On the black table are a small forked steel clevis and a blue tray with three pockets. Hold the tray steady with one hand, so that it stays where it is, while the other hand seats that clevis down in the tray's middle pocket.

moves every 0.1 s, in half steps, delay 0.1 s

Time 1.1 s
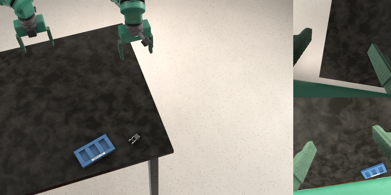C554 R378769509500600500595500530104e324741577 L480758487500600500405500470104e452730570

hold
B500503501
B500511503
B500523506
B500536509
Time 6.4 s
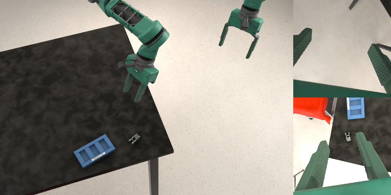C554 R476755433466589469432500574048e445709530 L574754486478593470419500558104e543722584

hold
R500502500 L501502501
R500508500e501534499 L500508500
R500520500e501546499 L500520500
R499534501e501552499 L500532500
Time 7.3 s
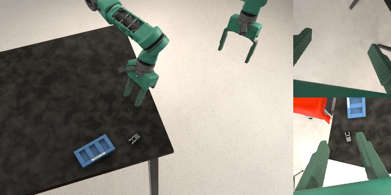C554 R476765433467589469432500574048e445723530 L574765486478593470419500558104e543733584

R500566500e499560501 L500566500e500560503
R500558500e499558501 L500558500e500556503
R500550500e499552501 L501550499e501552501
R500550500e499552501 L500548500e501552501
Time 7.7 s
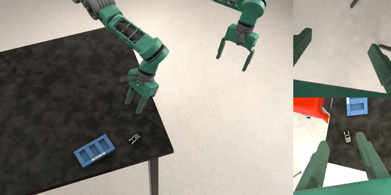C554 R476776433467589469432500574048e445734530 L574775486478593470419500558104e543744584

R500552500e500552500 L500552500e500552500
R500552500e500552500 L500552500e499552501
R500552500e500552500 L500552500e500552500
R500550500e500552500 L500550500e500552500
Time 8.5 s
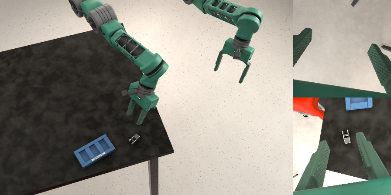C554 R476795433466589469432500574048e445753530 L574794486478593470419500558104e543763584

R500548500e499548501 L500548500e500548503
R500544500e500546500 L500546500e500546500
R500546500e500548500 L500546500e500546500
R500546500e500548500 L500548500e500548500
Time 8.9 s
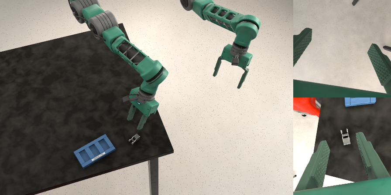C554 R476804433467589469432500574048e445762530 L574803486478593470419500558104e543772584

R500548500e500546500 L500546500e500548500
R500542500e500544500 L500542500e500544500
R500534500e500538500 L500532500e500538500
R500520500e500526500 L500520500e500526500
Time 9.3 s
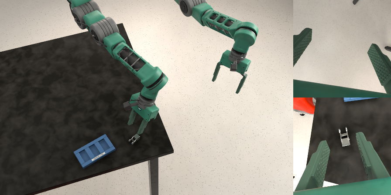C554 R476813433466589469432500574048e445770530 L574812486478593470419500558104e543780584

hold
hold
hold
hold
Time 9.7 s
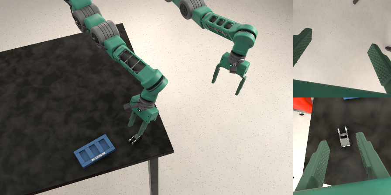C554 R476814433467589469432500574048e445771530 L574813486479593470419500558104e543782584

R500502500
L500502500
R499510499
R499522499
R497540497
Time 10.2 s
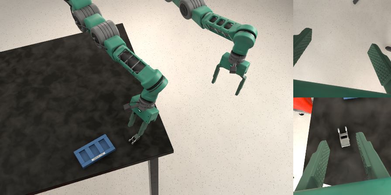C554 R476815433467589469432500574048e445772530 L574813486478593470419500558104e543782584

R499550499
R500554497
R500550497
R500540497
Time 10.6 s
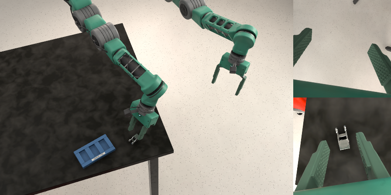C554 R476824433466589470432500574048e445776530 L574813486478593470419500558104e543782584

R499532499
R500520500
hold
hold
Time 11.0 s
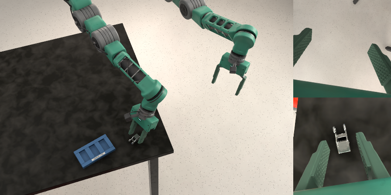C554 R476829432466589470432500574048e445778530 L574813486478593470419500558104e543782584

R500500500499498499460
R500500500500498500460
R500502500500500500460
R500500500
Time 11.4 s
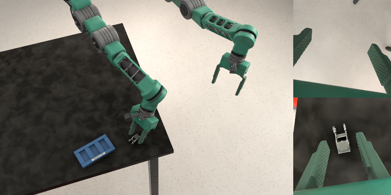C554 R476829432467589469432500573045e444779530 L574813486478593470419500558104e543782584

R500500500500500500460
hold
hold
hold
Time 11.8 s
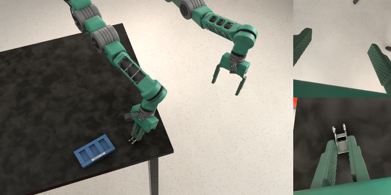C554 R476829432467589469432500573020e444779531 L574813486478593470419500558104e543782584

hold
hold
hold
hold
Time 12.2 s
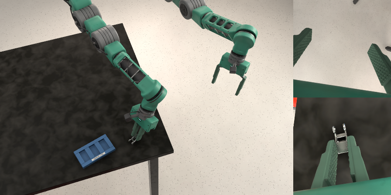C554 R476829432467589469432500573019e444779531 L574813486478593470419500558104e543782584

R499484499
R494466497500498500500
R490450493499486499500
R481452491500472500500
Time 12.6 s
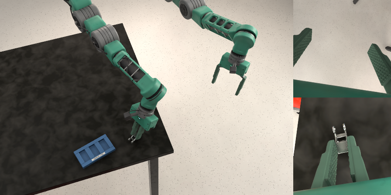C554 R475824432468589468430500571019e444778531 L574813486478593470419500558104e543782584

R470456489500458500500
R458460486501448501500
R451468483500442500500
R447478481500438500500
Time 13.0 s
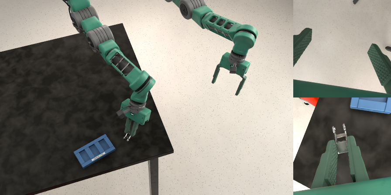C554 R468816430479589460411500547019e436783534 L574813486478593470419500558104e543782584

R445486480500436500500
R444490481499436501500
R445494483500436500500
R445496483500436500500
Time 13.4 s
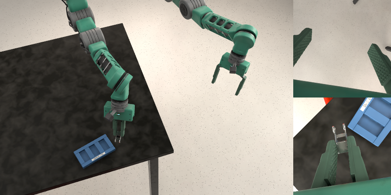C554 R458814426497589455400500507019e426789537 L574813486478593470419500558104e543782584

R444498484500436500500
R444498484500438500500
R443498486500440500500
R444498487500446500500
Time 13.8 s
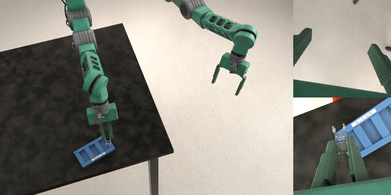C554 R448814423515589457406500467019e418790537 L574813486478593470419500558104e543782584

R447500490500454500500
R451500491500466500500
R457502491500480500500
R463502490
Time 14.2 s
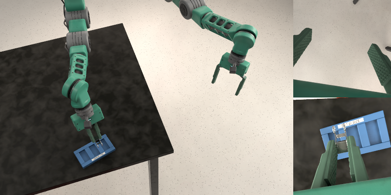C554 R438814421525589462416500445019e412788534 L574813486478593470419500558104e543782584

R476502494
hold
hold
hold
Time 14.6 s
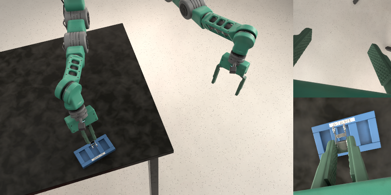C554 R435814420525589462417500445019e411788534 L574813486478593470419500558104e543782584

hold
R503498500
R506498500 B500499499
R508500500500498500500 B500498499
R511500499 B500497498
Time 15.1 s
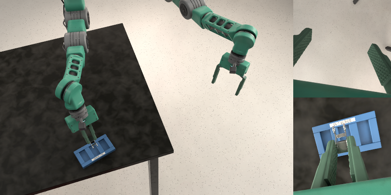C554 R435814420525589462416500445019e411788533 L574813486478593470419500558104e543782584

R516500501 B499496497
R521500503 B499495496
R524502503500498500500 B499494495
R529500504 B499494495
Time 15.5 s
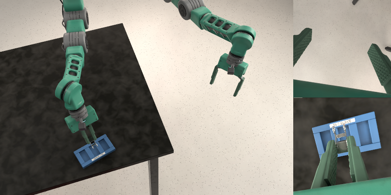C554 R435814420525589462416500445019e409788533 L571813484478593470419500559104e541782582

R533498503500496500500 B499493494
R537498504 B499492493
R540502504500496500500 B499490492
R543500504 B499490492
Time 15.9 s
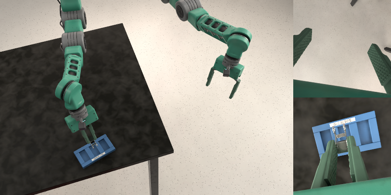C554 R435814420525589462417500445019e407787533 L565813481478593471420500560104e537782580

R547500505500496500500 B499489492
R554498506500496500500 B499489491
R557500506500494500500 B499488490
R557498506 B499487489
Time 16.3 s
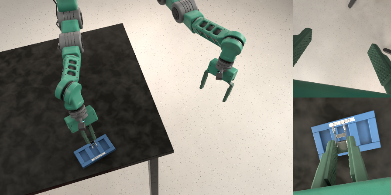C554 R435814420525589462417500445019e404787533 L558813477477593471422500562104e532782576

R560500508500496500500 B499486489
R563500508500496500500 B499485489
R567500509499494499500 B499485489
R570500509499494499500 B499484488
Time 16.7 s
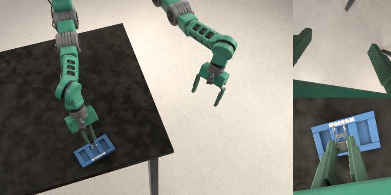C554 R435814420524589462416500445019e400787532 L548813472476593472424500565104e525782572

R571498511500494500500 B499484487
R573500512500494500500 B499484487
R573500512500494500500 B499483486
R576500512500494500500 B499483486
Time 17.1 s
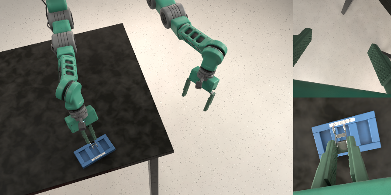C554 R435814420525589462417500445019e396786532 L536813466475593473426500567104e517782567

R577498513501494499500 B500482486
R576500512500494500500 B500482486
R580498513500494500500 B500482486
R579500515500494500500 B500482486
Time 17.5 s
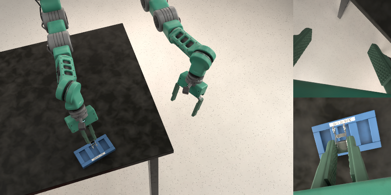C554 R435814420525589462416500445019e392785531 L524813460474593474429500570104e508782561

R580500516500494500500 B500482486
R579500515499494499500 B501481486
R579498515499494499500 B501482486
R577500516500494500500 B501482486
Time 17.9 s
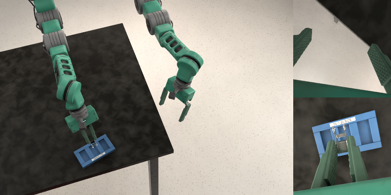C554 R435814420525589462416500445019e388783530 L511813455473593475432500573104e499782556

R577500516500494500500 B501482486
R576500518500494500500 B501482486
R574500516500494500500 B501482486
R574498516500494500500 B502483486
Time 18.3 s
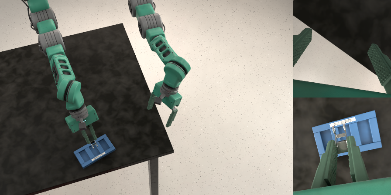C554 R435814420525589462416500445019e384781529 L498813449472593476435500576104e490782551

R572500516500494500500 B502483487
R572500516500494500500 B502484488
R567498515499494499500 B502484488
R565500518501494499500 B502485488
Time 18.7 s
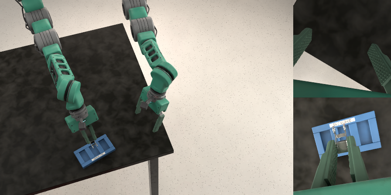C554 R436814420524589462416500445019e380779528 L484813443471593477438500578104e482782546

R563500517501494499500 B502485488
R560498514500496500500 B502486489
R557500514500496500500 B502487490
R555500514500496500500 B502487490
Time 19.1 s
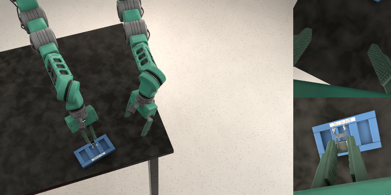C554 R435814420525589462416500445019e377776527 L474813439470593478440500580104e474782542

R552500514500496500500 B502488491
R547498510499496499500 B502489491
R544500511499496499500 B501490492
R542500511500496500500 B501491493
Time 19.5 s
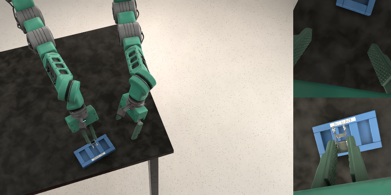C554 R436814420525589462416500445019e375774526 L465813436470593479442500582104e468782539

R536500511 B501492494
R532500510500498500500 B501492494
R529500507500498500500 B501493494
R523500507500498500500 B501494495
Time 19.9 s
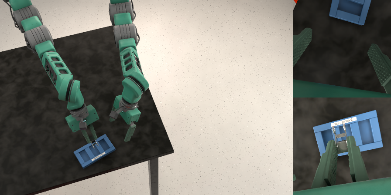C554 R436814421525589462416500445019e373772526 L460813434469593479444500583104e464782537

R520498505500498500500 B501495496
R520500505 B501496497
R513500504
R509500502 B500499499
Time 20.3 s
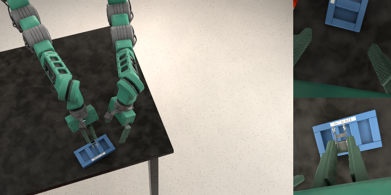C554 R436814421525589462416500445019e373771526 L456813433469593480445500583104e462782536

hold
hold
hold
hold
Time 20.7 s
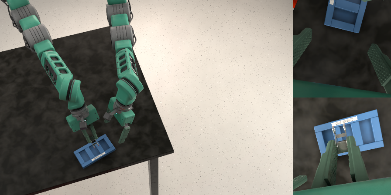C554 R436814421525589462416500445019e373771526 L455813433469593480445500583104e462782536

R497508497 L490510493
R496516496 L482524487499500501500
R493526493 L471540482497500503500
R493526493500498500500 L471548479496500504500
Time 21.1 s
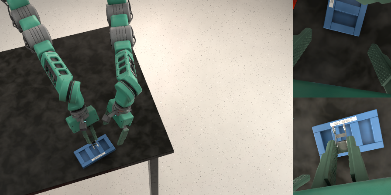C554 R436817420525589462416500445019e373772526 L453817431468593479445500583104e461783535

R497526494 L474550481497500506500
R500522497 L482548487
R500520497 L490538493
R500514500 L494530497
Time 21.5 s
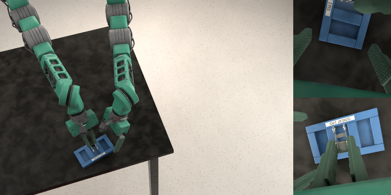C554 R435821420525589462417500445019e372773525 L449826428466592478445499583104e460786534

R500508500 L499518499
hold
hold
R500500500 L501498499499500499460
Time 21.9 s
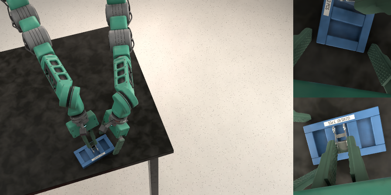C554 R435822420525589462417500445019e372773525 L449828428466591478445499583104e460787535

L500500500500500500460
L499500501500500500460
hold
hold
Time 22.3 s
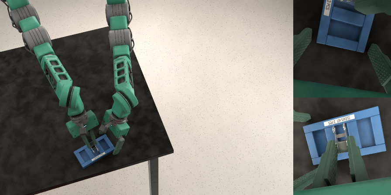C554 R435822420525589462417500445019e372774525 L449828428466591478445500583098e460787535

L500500500500500500460
L500500500500500500460
L500500500500500500460
L500500500500500500490
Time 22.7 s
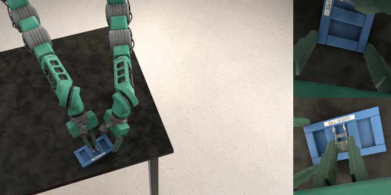C554 R435822420525589462417500445019e372774525 L449828428466591478445500583084e460787535

L500500500500500500490
L500500500500500500490
hold
hold
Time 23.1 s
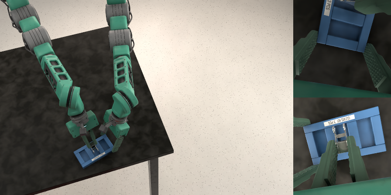C554 R435822420525589462417500445019e372774525 L449828428466591478445500583084e460787535

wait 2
R500502500
R500506500
R500510500
R500514500
R500514500
R500514500
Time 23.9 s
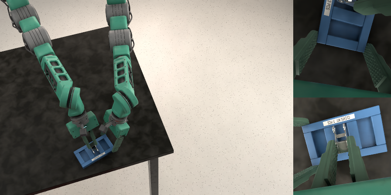C554 R435825420525589462417500445019e372774525 L449828428466591478445500583084e460787535

R500512500
R500512500
R499510501
R500508500
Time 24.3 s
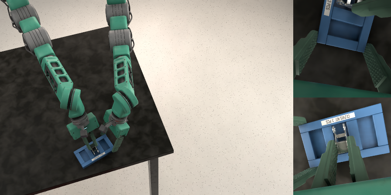C554 R435827420525589462417500445019e372775526 L449828428466591478445500583084e460787535

R500506500
R500506500
R500504500
R500504500
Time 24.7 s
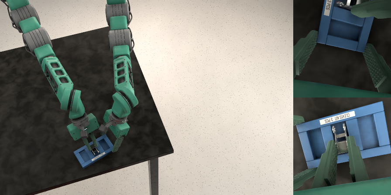C554 R435828420525589462417500445019e372776526 L449828428466591478445500583084e460787535

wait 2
R500502500501500501515
R500498500501500501511
R500484500
R499468501500500500529 L500500500500500500521
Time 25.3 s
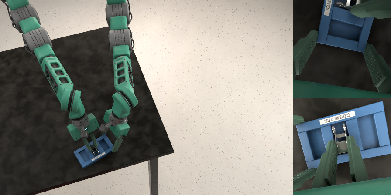C554 R435828420525590463417500445019e372775525 L449828428466591478445500583084e460787535

R499442501
R496426504
R495416509
R492416512
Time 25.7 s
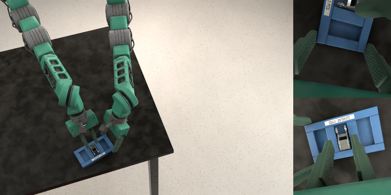C554 R434817420525589463417500445030e372772525 L449828428466591478445500583094e460787535

R492428515
R492442512 L500498500
R495468509 L501488501
R497486503 L501472501
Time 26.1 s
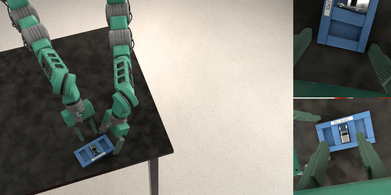C554 R433803423525589463417500445048e371769526 L449827428466591478445500583104e460786535

L504454501
L506438503
L509424505
L510414507
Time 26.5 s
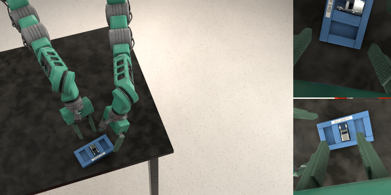C554 R433803423525589463417500445048e371769526 L449819429466591478445500583104e460783534

L512416508
L510424507
L509436505
L506452505500500500500
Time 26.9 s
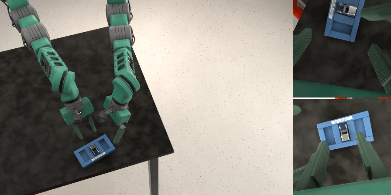C554 R433803423525589463417500445048e371769526 L451804430466591478445500583104e461776533

L503472503
hold
hold
L500500500
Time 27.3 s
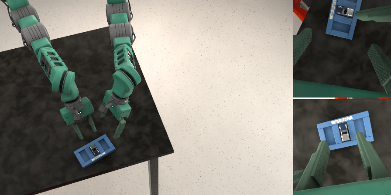C554 R433803423525589463417500445048e372769526 L452799431466591478445500583104e462775532

hold
hold
hold
hold
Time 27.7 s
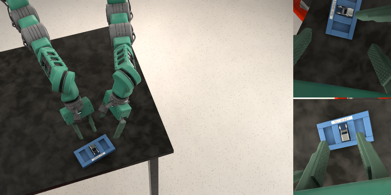C554 R433803423525589463417500445048e372769526 L452799431466591478445500583104e462775532

hold
hold
hold
hold
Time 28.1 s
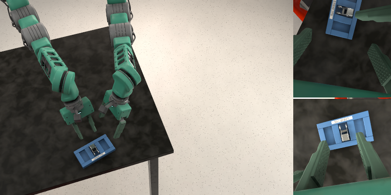C554 R433803423525589463417500445048e372769526 L452799431466591478445500583104e462775532

done
